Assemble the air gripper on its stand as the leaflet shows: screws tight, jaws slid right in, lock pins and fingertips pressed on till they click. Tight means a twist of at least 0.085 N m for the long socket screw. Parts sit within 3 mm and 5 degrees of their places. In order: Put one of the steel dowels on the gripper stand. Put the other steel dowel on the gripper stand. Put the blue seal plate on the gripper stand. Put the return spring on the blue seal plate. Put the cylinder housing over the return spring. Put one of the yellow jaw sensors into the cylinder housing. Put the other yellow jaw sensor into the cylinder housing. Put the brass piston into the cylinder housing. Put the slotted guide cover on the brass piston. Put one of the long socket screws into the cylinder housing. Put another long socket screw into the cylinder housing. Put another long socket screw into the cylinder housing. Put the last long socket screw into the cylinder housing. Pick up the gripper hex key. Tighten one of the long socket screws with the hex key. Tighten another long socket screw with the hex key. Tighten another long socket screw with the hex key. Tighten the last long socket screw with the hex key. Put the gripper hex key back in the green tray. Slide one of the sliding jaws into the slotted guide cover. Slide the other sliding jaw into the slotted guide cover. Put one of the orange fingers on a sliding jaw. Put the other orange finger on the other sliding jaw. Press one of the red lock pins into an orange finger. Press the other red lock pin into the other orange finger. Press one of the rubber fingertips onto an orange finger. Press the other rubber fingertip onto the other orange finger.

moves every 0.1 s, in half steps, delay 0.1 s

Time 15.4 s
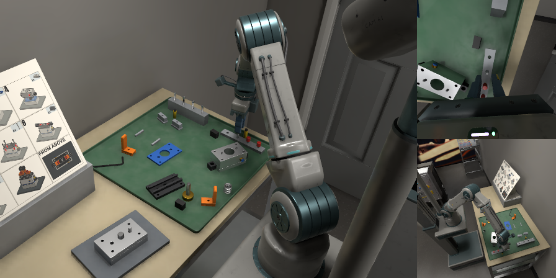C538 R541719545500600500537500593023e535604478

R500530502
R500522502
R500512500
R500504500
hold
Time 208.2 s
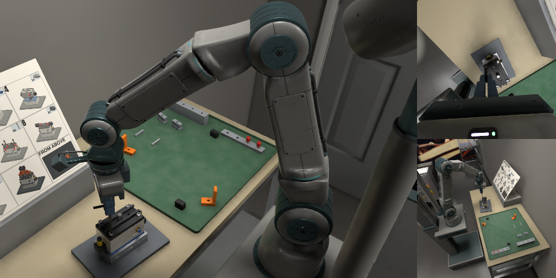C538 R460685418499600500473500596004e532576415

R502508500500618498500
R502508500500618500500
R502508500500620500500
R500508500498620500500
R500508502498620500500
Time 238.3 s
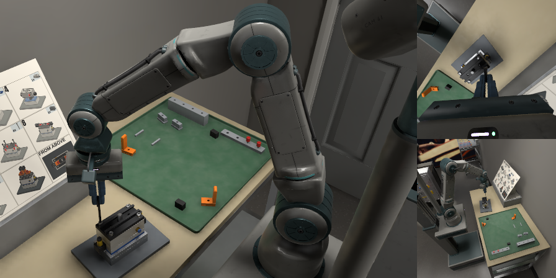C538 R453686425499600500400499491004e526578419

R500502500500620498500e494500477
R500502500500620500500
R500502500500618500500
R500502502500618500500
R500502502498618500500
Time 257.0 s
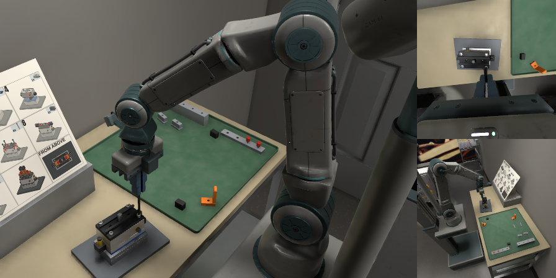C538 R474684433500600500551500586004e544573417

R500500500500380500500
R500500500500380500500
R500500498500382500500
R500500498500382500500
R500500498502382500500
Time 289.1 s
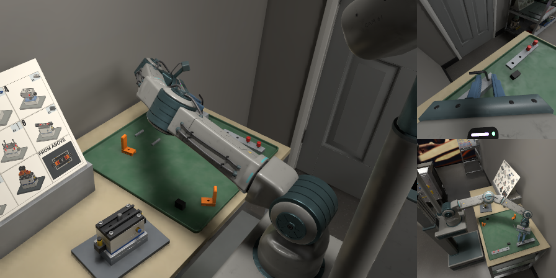C538 R510713568573564524531500405022e489653471

hold
hold
hold
hold
R500484502
R498466502
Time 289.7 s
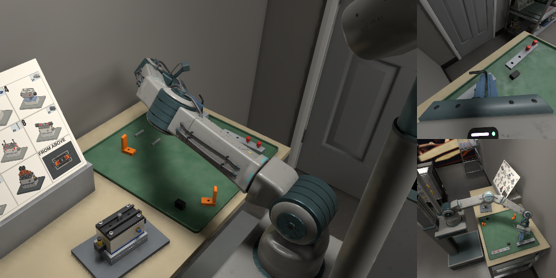C538 R510713567573564523531500405004e489653471

R498452502
R498446502
R490436493500498506500
R477434480497500516500
R450460446487502535500e501424464
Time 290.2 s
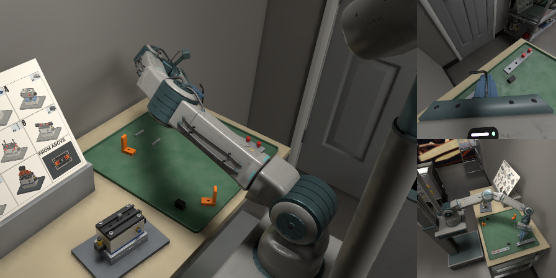C538 R509701567572566524532500405004e490645470

R422492414480504557500
R407502399479504567500
R403502399479504571500
R399506401477504571500
R395506400477504571500
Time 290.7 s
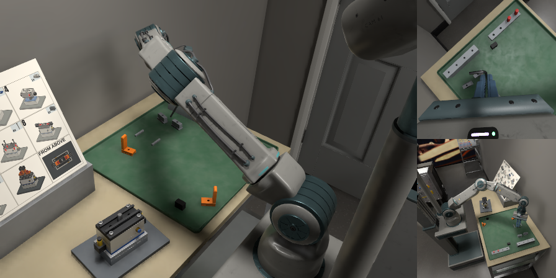C538 R488696546531595510529501404004e493620457

R395500398479504573500
R399494397479504573500
R401494399479504571500e553442484
R403496403481504567500
R419510420486504557500
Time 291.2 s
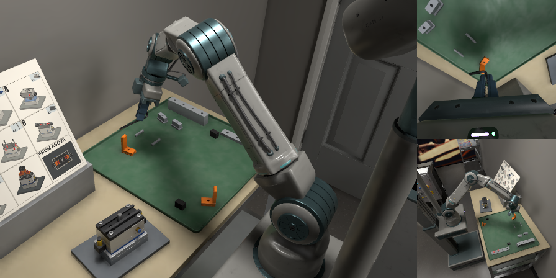C538 R460696518466594491526500403004e507599451

R440524440489502543500
R464542467492502526500
R483554489
R496556500500500504500
R498552502
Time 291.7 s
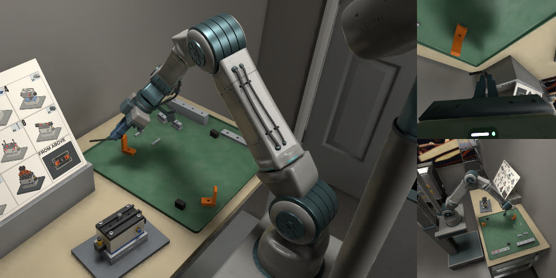C538 R446704504438577484524499403004e510599455

R500550502500500500500
R500550502
R500552500
R502550498
R502544500e485528513
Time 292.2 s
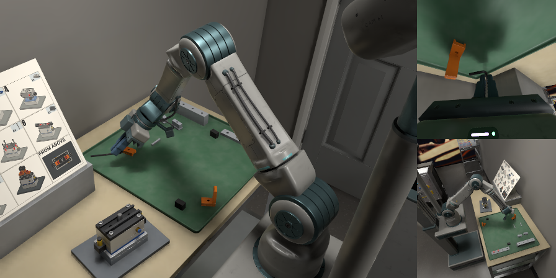C538 R446718504437576484524500403004e507607461

R502536502
R502528502
R502516502
R502508500
hold
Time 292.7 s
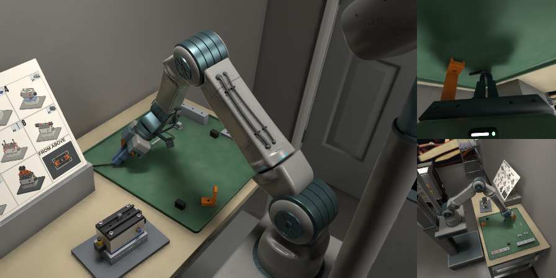C538 R446727505437576484524500403004e504613464

hold
R500500498500500500514
R500500498500500500513
R500500500
hold
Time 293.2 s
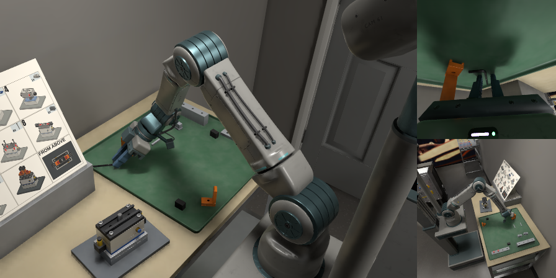C538 R446728505437576484524500403017e504613464

R500498500
R500484500
R500464500
R502432500
R504406504500496498500
R511410519502480494500
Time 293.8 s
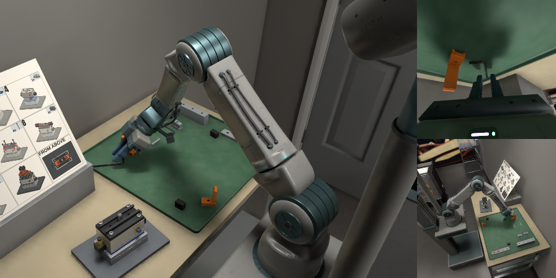C538 R446720505437576484524500403017e506608461

R520434533505460488510
R531468548507448482500
R536492555509444481500
R534502557511442483500
R532504558513440485500
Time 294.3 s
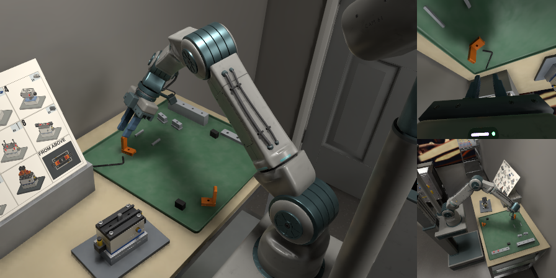C538 R453705514456584469557500418027e508609464

R532502558515440487500e485560539
R534502559517442489500e485556535
R536502561517442491500
R536504563519442493500
R532504564520442495500
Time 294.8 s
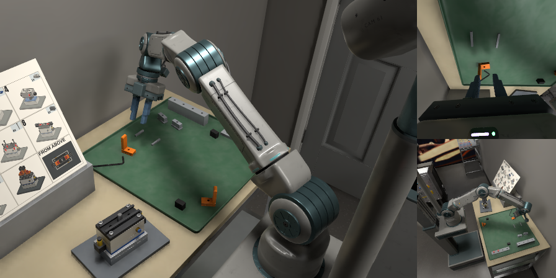C538 R462705531486593466592500461027e505624474

R530502564520442497500
R530500564520442497500
R530500564520442499500
R527500566520440503500
R527502568520442507500
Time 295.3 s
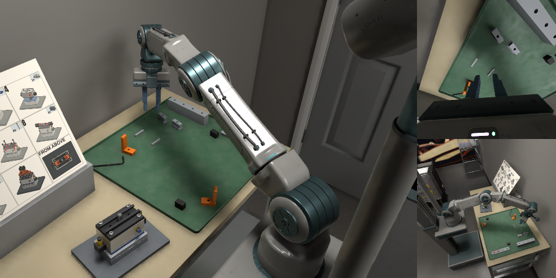C538 R470706548503598481599500516027e506634481

R525508566519444509500
R522516562517446509500
R515534545514458507500
R510552529508474505500
R503548512504488502500
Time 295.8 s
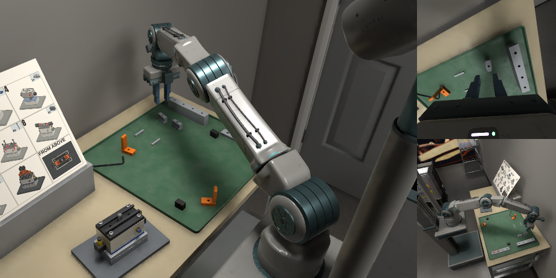C538 R477710565501600498579500561027e511638487

R500534502
R498516498
hold
hold
hold
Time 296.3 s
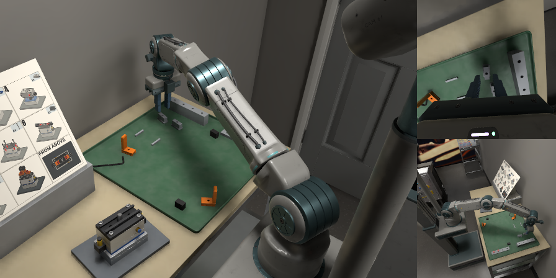C538 R477718566500600500575500566027e511641488

R500512500
R500524502
R502532500
R502532500
R500528500
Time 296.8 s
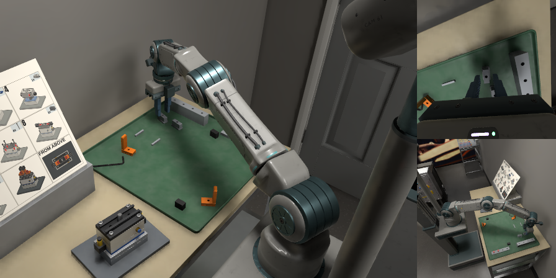C538 R477723566500600500576500566027e511643488

R500522500
hold
hold
R500500500500500500473
hold
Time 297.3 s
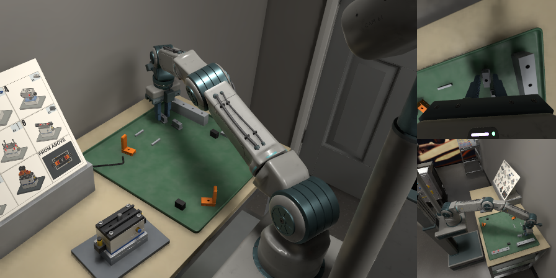C538 R477727566500600500576500566027e511645489

hold
hold
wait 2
R500482500
R500458502
R500422500
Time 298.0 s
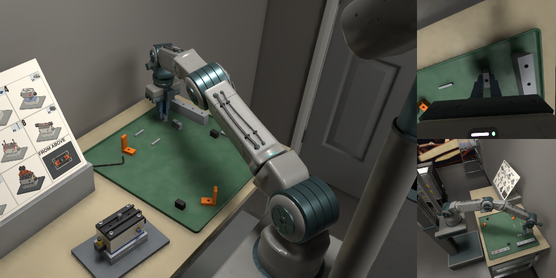C538 R477724567500600500576500565013e511644488

R502394498
R502376496
R501378490500498500500
R497402462500488500500e495422458
R493432427500478500500
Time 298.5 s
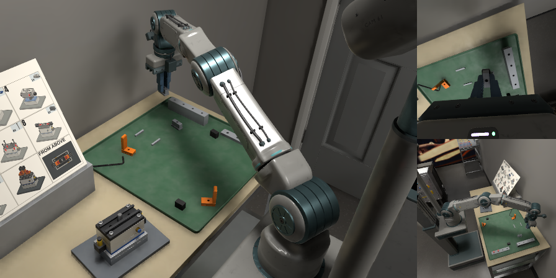C538 R477696565500600500574500567013e513632486

R493464395500468500500
R496488379500462500500
R497498373500460498500
R495498373498460498500
R491496371498462498500
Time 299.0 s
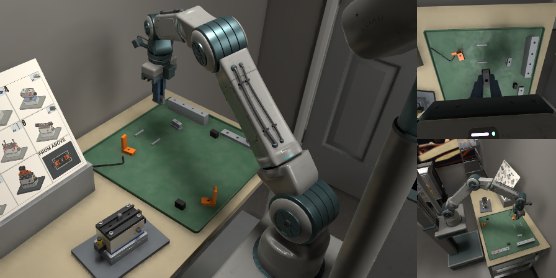C538 R476689535500600501549499587013e513603463

R491496373498462500500
R493500371498460500500
R495502375498460500500
R493502379500462500500
R490500381500464498500
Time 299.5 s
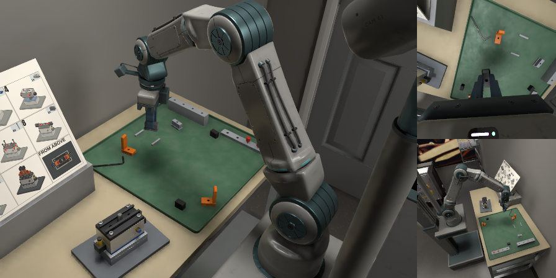C538 R474689500500600500514500599013e521587443

R487500379498462498500
R483498376498462500500
R479496378500462500500
R473496378500460500500
R464498379498460500500
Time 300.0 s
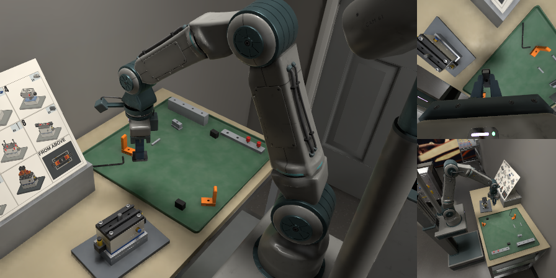C538 R469689467500600501478499597013e528579428

R460500381498460500500
R456500379500462500500
R455498376500462500500
R452496382498462500500e480506467
R454500390498464500500
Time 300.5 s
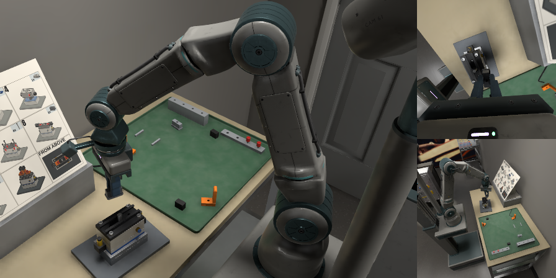C538 R458689433500600501443500582013e528578419

R462514409500470500500
R471530432500478500500
R483542461498486502500
R493546483
R500540496500500500500
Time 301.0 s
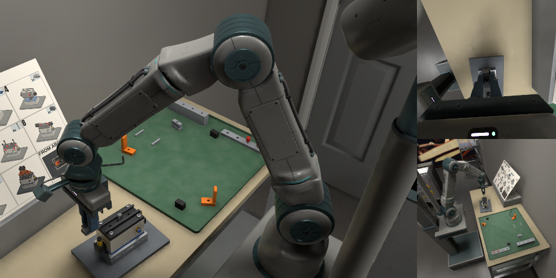C538 R450696415500600500427500568013e519581414

R502530500
R502518500500500500500
hold
hold
hold
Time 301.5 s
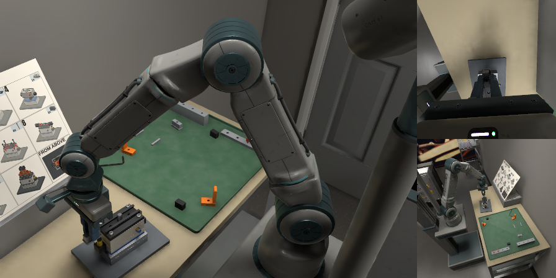C538 R450701414500600500427500568013e515584414

hold
R502500504
R505500508
R507500511
R507500509
R508500507
